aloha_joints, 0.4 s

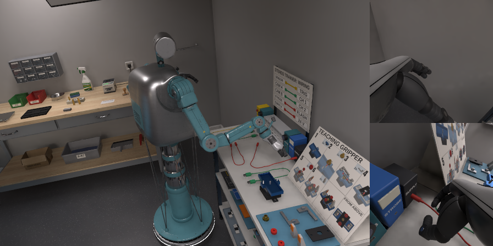R joints 9 22 13 95 -11 -82 100, 448 -520 64, 47 2 -88, -20 -97 -13, 12, tips 17 28 106, 17 66 107, 6 44 74. L joints -28 51 35 134 57 -54 67, 398 361 263, 39 -60 -70, -84 -54 0, 96, tips 15 12 123, 21 -106 124, 4 -106 125. Torso joints 420. Base. Camera -475 -1414 933, 35 82 -45, 88 -45 -13
[-0.495, 0.890, 0.609, 2.335, 0.995, -0.937, 1.169, 1.00, 0.015, 0.012, 0.123, 0.021, -0.106, 0.124, 0.004, -0.106, 0.125, 0.156, 0.377, 0.229, 1.656, -0.193, -1.429, 1.740, 0.13, 0.017, 0.028, 0.106, 0.017, 0.066, 0.107, 0.006, 0.044, 0.074, 0.420, 0.000, 0.000, 0.000]

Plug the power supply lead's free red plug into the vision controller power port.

[-0.495, 0.891, 0.607, 2.334, 0.993, -0.937, 1.170, 1.00, 0.015, 0.012, 0.123, 0.021, -0.106, 0.124, 0.004, -0.106, 0.125, -0.027, 0.372, 0.149, 1.862, -0.129, -1.314, 1.635, 0.13, 0.017, 0.028, 0.106, 0.017, 0.067, 0.107, 0.006, 0.044, 0.074, 0.420, 0.000, 0.000, 0.000]
